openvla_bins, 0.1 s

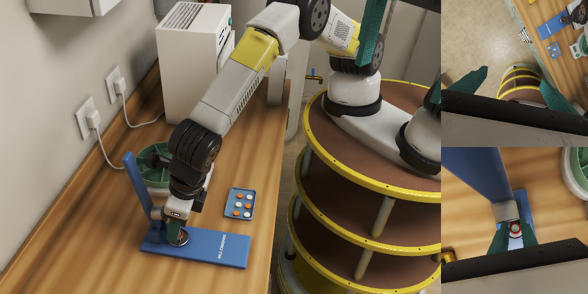R -101 183 832, -22 72 66, 20 -63 75, 24. L 245 -101 511, 1 77 64, -55 -53 64, 110. Camera 716, -1 -77 -64

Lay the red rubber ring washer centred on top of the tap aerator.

128 128 128 128 128 128 91 128 128 128 128 128 128 255
